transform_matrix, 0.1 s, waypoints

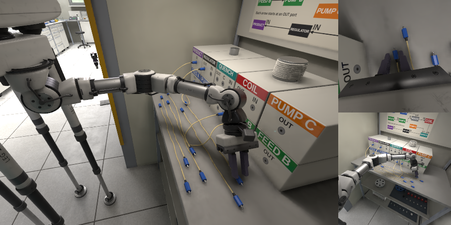R 917 -18 34, 25 -47 -85, -88 -48 0, 24. Base. Camera 787 -355 454, -22 80 -56, 97 26 0
matrix: 0.405 -0.879 0.251 0.917 -0.746 -0.476 -0.465 -0.018 0.529 0.002 -0.849 0.034; gripper: 0.024
base: 0.000 0.000 0.000

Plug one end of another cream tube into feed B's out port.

matrix: 0.407 -0.877 0.253 0.917 -0.745 -0.480 -0.464 -0.018 0.528 0.000 -0.849 0.028; gripper: 0.019
